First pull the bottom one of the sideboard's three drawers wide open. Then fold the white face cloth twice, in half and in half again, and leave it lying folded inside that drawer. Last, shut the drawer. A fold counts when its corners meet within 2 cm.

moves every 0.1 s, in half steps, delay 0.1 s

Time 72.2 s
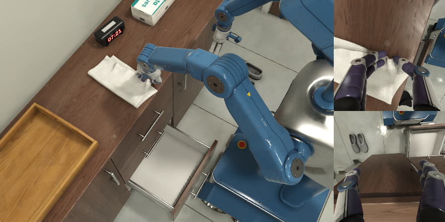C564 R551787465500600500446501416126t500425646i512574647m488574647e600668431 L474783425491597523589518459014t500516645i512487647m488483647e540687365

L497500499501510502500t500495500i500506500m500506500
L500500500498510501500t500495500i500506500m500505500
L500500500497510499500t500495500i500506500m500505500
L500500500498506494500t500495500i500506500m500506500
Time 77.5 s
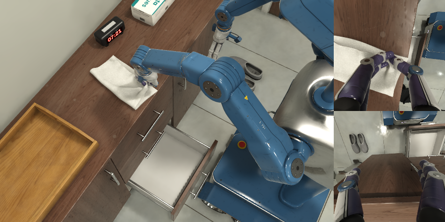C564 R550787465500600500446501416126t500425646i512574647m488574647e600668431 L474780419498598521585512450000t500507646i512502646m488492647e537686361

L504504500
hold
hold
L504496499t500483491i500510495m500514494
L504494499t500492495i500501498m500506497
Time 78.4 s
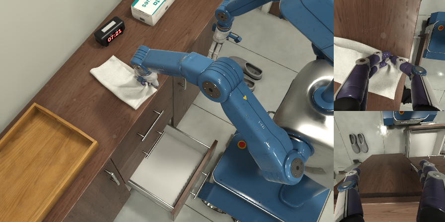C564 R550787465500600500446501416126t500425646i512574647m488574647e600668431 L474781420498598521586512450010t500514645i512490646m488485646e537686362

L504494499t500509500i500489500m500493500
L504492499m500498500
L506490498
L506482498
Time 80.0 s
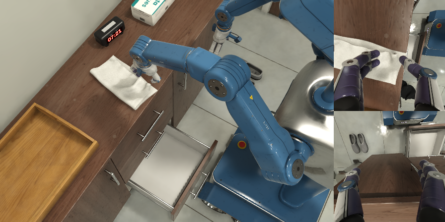C564 R551787465500600500446501416126t500425646i512574647m488574647e600668431 L474769420495598518582514445042t500530645i512471647m488471646e540682361

L504514494492514507500
L504514494493514509500
L505514496495514508500
L505514496496512506500
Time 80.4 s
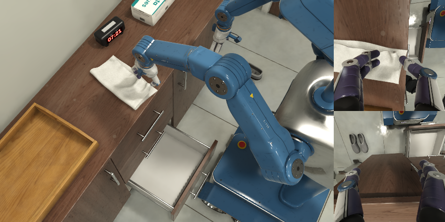C564 R550787465500600500446501416126t500425646i512574647m488574647e600668431 L473773419492599514576515437042t500530645i512471647m488471646e541683362

L503518497495508504500
L502522499497504503500
L500518504499502503500
L498512505
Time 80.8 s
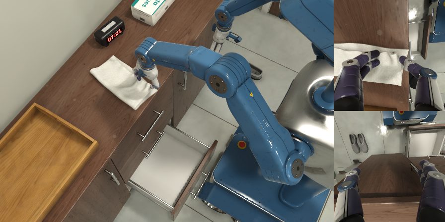C564 R550787465500600500446501416126t500425646i512574647m488574647e600668431 L473777419489599511571515432042t500530645i512471647m488471646e541684364

L495504508
L493498509
L493492509
L493488509
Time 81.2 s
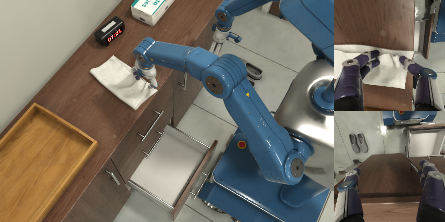C564 R550787465500600500446501416126t500425646i512574647m488574647e600668431 L471779421489599511571515431042t500530645i512471647m488471646e539688365

L495488508
L495490508
L500492504
hold
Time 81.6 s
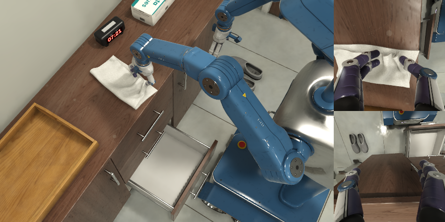C564 R551787465500600500446501416126t500425646i512574647m488574647e600668431 L468777423489599511571515431042t500530645i512471647m488471646e537690366

hold
L509462495
L511430494
L514440491
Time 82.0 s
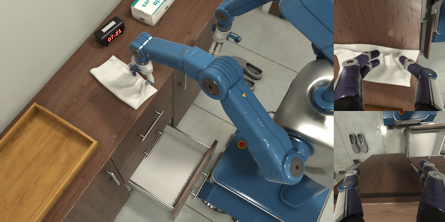C564 R550788465500600500446501416126t500425646i512574647m488574647e600668431 L468774423489599511571515431042t500530645i512471647m488471646e538689365

L515470488
L512488491
hold
hold
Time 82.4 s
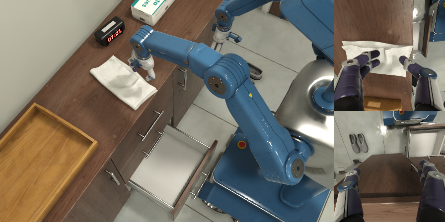C564 R551787465500600500446501416126t500425646i512574647m488574647e600668431 L470765422489599511571516431042t500530645i512471647m488471646e540684364

hold
L496516501499502498500t500495500i500505500m500505500
L487536505497502497500
L481544507497500497500t500495500i500505500
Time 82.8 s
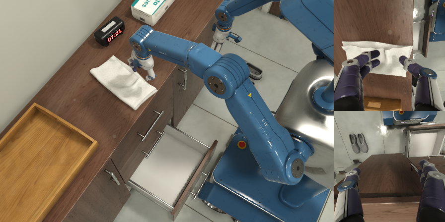C564 R551787465500600500446501416126t500425646i512574647m488574647e600668431 L469766422489599511571515431041t500530645i512472647m488472646e539686364

L483542506497500497500
L489538504t500492498i500506499m500505499
L494532500499500498500t500497499i500503499m500502499
L499526498t500501500i500499500m500501500
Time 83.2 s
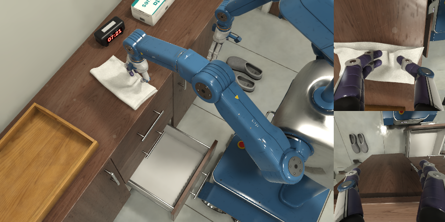C564 R550787465500600500446501416126t500425646i512574647m488574647e600668431 L464777425492599507571511430026t500522645i512479646m488477646e531699367

L505520496t500503501i500498501m500499501
hold
hold
L509498496
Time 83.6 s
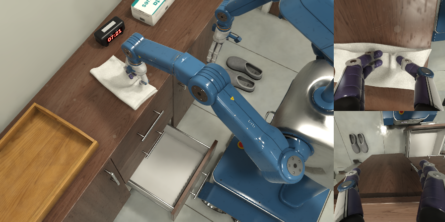C564 R550787465500600500446501416126t500425646i512574647m488574647e600668431 L463781425493599507571510431029t500524645i512477647m488477647e530701367

hold
Lt500496500i500506500m500505500
hold
Lt500496500i500506500m500505500
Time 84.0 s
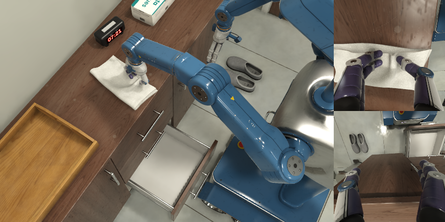C564 R550787465500600500446501416126t500425646i512574647m488574647e600668431 L463781425493599507571510431028t500523645i512478647m488478647e530701367

Lt500496500i500506499m500505500
Lt500496500i500506500m500505500
Lt500496500i500506500m500505500
Lt500496500i500505500m500505500
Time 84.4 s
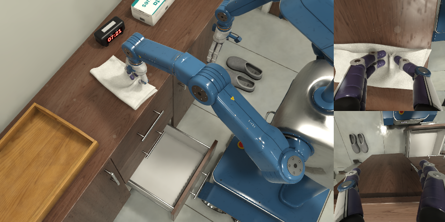C564 R550787465500600500446501416126t500425646i512574647m488574647e600668431 L463781425493599507571510431016t500518645i512486647m488484647e530701367

Lt500496500i500506500m500505500
Lt500496500i500506500m500505500
Lt500495500i500506500m500506500
Lt500495500i500506499m500506499
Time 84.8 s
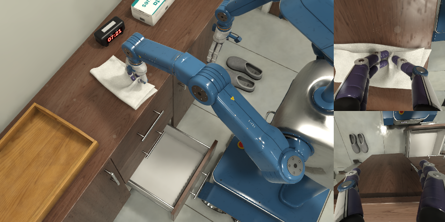C564 R550787465500600500446501416126t500425646i512574647m488574647e600668431 L463781425493599507571510431005t500513645i512492647m488490647e530701367

Lt500495500i500506499m500506499
Lt500494499i500506499m500506499
Lt500498499
Lt500497499i500503499m500504499
Lt500492497i500506497m500505498
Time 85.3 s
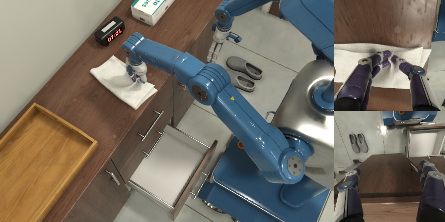C564 R550787465500600500446501416126t500425646i512574647m488574647e600668431 L463781425493599507571510431000t500511647i512496648m488494648e530701367

Lt500488495i500509495m500508496
Lt500485493i500511494m500510495
Li500511495
Lt500486494
hold
hold
L509500495
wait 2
L509500495
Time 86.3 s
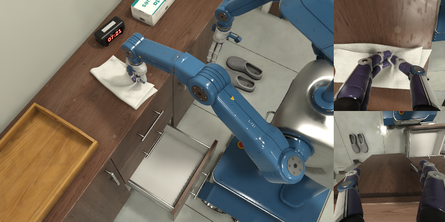C564 R550787465500600500446501416126t500425646i512574647m488574647e600668431 L463781425493599507571510431000t500511646i512496647m488495647e530701367

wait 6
L513496495
L517494494
L518494495
L518494495
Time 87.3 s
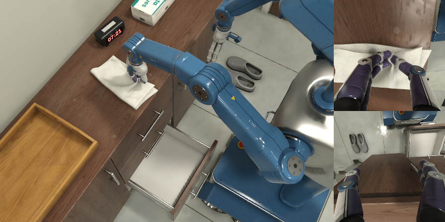C564 R550787465500600500446501416126t500425646i512574647m488574647e600668431 L464781425493599507571510431000t500511646i512496647m488495647e531700367

L518494495
L516494496
hold
hold
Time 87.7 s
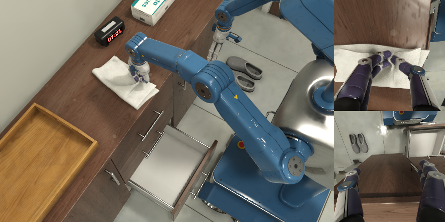C564 R550787465500600500446501416126t500425646i512574647m488574647e600668431 L466780425493599507571511431000t500511646i512496647m488495647e533697367

L509498496
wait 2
L507504497
L506508498
L506506498
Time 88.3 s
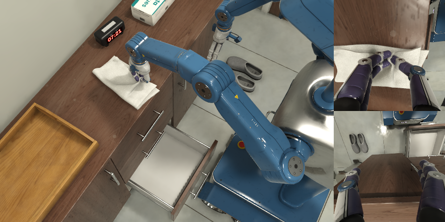C564 R551787465500600500446501416126t500425646i512574647m488574647e600668431 L466780425493599507571510431000t500511646i512496647m488495647e533698368

L507500495
hold
hold
Lt500487494i500510495m500509496
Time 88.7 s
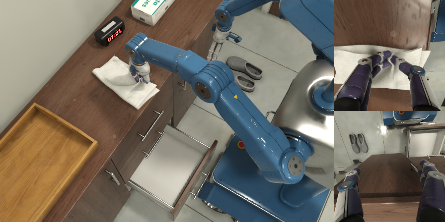C564 R551787465500600500446501416126t500425646i512574647m488574647e600668431 L466781425493599507571510431000t500511646i512496647m488495647e533698368

Lt500494497i500502498m500501498
Lt500509499i500486500m500487500
Lt500518499i500479499m500481499
Lt500520500i500479500m500478500
Lt500513500i500484500m500485500
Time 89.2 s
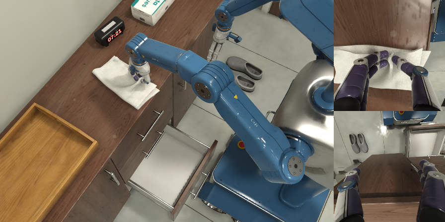C564 R550787465500600500446501416126t500425646i512574647m488574647e600668431 L466781425493599507571510431022t500521645i512482647m488482646e532698368

Lt500507500i500492500
Lt500504500
hold
hold
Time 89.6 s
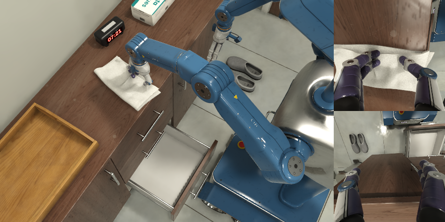C564 R550787465500600500446501416126t500425646i512574647m488574647e600668431 L466781425493599507571510431042t500530645i512472647m488472646e532698368

hold
hold
hold
Lt500501501
hold
L507496497t500500501
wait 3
L507496495t500499499
hold
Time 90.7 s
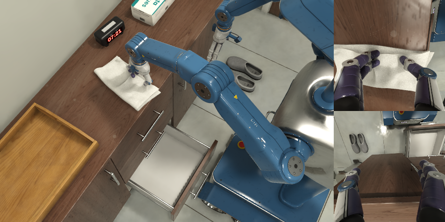C564 R550787465500600500446501416126t500425646i512574647m488574647e600668431 L466781425493599507571510431043t500531646i512471647m488471646e533698368

hold
L509494495
L509484495
L507472497
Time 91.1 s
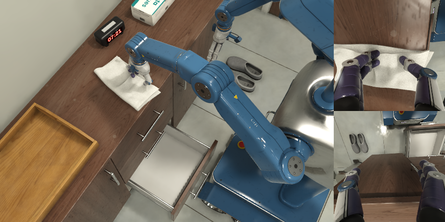C564 R550787465500600500446501416126t500425646i512574647m488574647e600668431 L466780425493599507571510431042t500530645i512471647m488471646e533698368

L507458497
L509450495
L509456495
L509468495
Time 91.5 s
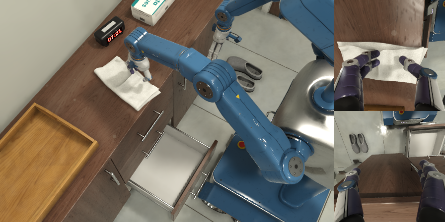C564 R550787465500600500446501416126t500425646i512574647m488574647e600668431 L466772425493599507571511431042t500530645i512471647m488471646e534695367

L507484495
L507494495
hold
hold
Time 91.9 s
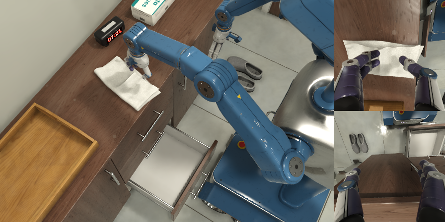C564 R550787465500600500446501416126t500425646i512574647m488574647e600668431 L466768425493599507571510431042t500530645i512471647m488471646e534694366

L496512501504500505500t500496500i500505500m500505500
L484526508507500508500
L481532512510500509500t500496500i500505500
L482530509510502509500t500496500i500505500m500505500
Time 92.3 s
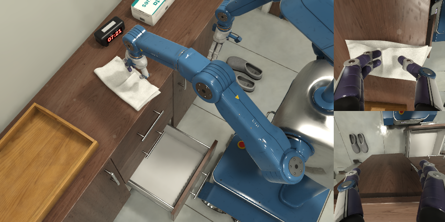C564 R551787465500600500446501416126t500425646i512574647m488574647e600668431 L463772427489599510571515431035t500527645i512475647m488475646e533696367

L491526504507502506500t500496500i500504500m500505500
L500522500t500496500i500503500
L506520498i500502500m500502500
L506518498501500502500i500501500
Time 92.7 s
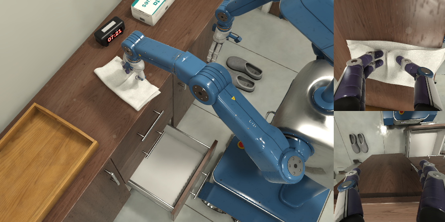C564 R551787465500600500446501416126t500425646i512574647m488574647e600668431 L459778429486598514570520431026t500522645i512479647m488479646e531700367

Lt500497499i500503499m500503499
Lt500499500i500501500m500501500
L511498494i500499500
Lt500501501m500499501
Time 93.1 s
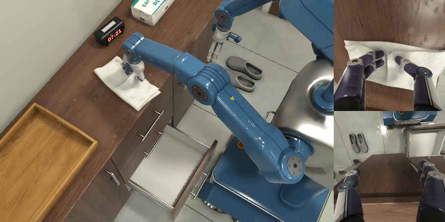C564 R550787465500600500446501416126t500425646i512574647m488574647e600668431 L459780429485598514570520432022t500520645i512481646m488481646e530701367

Lt500496500i500504500m500504500
Lt500496500
Lt500495500m500505500
Lt500496500i500505500m500504500
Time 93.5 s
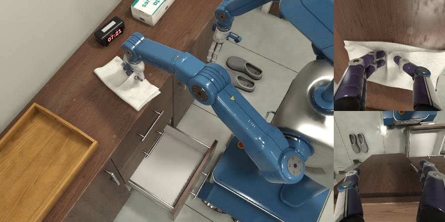C564 R550787465500600500446501416126t500425646i512574647m488574647e600668431 L459780429485598514570520432017t500518645i512484646m488484646e530701367

Lt500496500i500504500m500504500
Lt500496500i500505500m500505500
Lt500496500i500505500m500505500
Lt500496500i500505500m500505500
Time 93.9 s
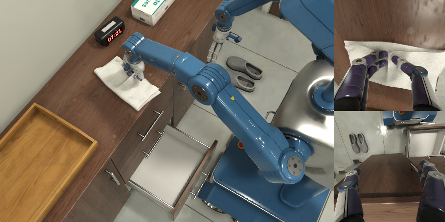C564 R550787465500600500446501416126t500425646i512574647m488574647e600668431 L459780429485598514570520432007t500513645i512488646m488489647e530701367

Lt500496500i500505500m500505500
Lt500495500i500505500m500505500
Lt500495500i500505500m500506500
Lt500494499i500506499m500507499
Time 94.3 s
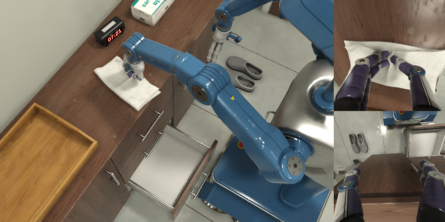C564 R550787465500600500446501416126t500425646i512574647m488574647e600668431 L459780429485598514570520432001t500510646i512492647m488492648e530701367

Lt500498499i500507499m500508499
Lt500493497i500506498m500506497
Lt500488495i500509496m500509496
Lt500484493i500510495m500511494
Li500510495
hold
L509500495
hold
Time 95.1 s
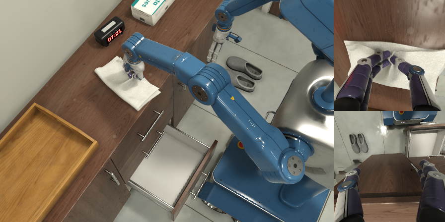C564 R550787465500600500446501416126t500425646i512574647m488574647e600668431 L459780429485598514570520432000t500510647i512495647m488494648e530701367

L509500495
L509500495
hold
L509500495
hold
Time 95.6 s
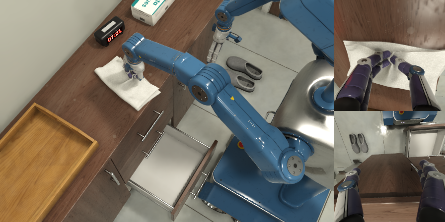C564 R550787465500600500446501416126t500425646i512574647m488574647e600668431 L459781429485598514570520432000t500510647i512495647m488494648e530701367

hold
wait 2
L511488496
L511480496
L513476495
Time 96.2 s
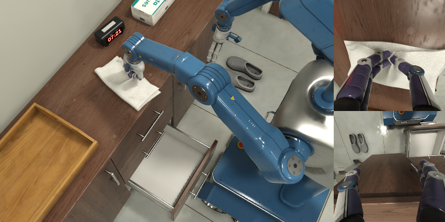C564 R550787465500600500446501416126t500425646i512574647m488574647e600668431 L459779429485598514570520432000t500510647i512495647m488494648e531701367

L513476495
L515480499
L518488502
L519492504
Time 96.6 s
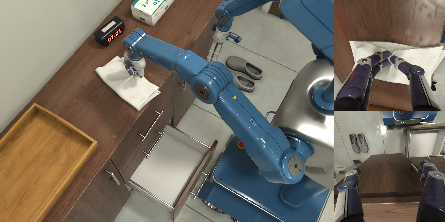C564 R550787465500600500446501416126t500425646i512574647m488574647e600668431 L460775430485598514570521432000t500510647i512495647m488494648e532698367

L519494504
L515496501
hold
hold
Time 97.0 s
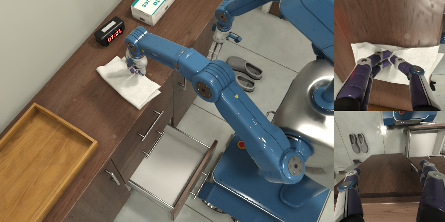C564 R550787465500600500446501416126t500425646i512574647m488574647e600668431 L462775431485598514570520432000t500510647i512495647m488494648e533698368

hold
L508506493
L507514491
L507518491
L507518491
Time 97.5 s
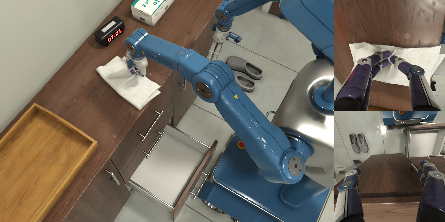C564 R551787465500600500446501416126t500425646i512574647m488574647e600668431 L462777431485598514570520432000t500510647i512495647m488494648e533698368

L508516493
L508516493
L508510493
hold
